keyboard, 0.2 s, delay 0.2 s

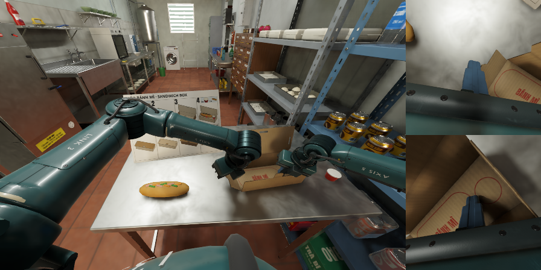R 327 460 357, -5 95 32, 91 17 -37, 0. L 73 417 314, -18 94 30, 88 3 47, 0. Base. Camera 1296, 0 60 80, 100 0 0

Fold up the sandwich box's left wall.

L> d19 r3 w2 i1 q2 l3
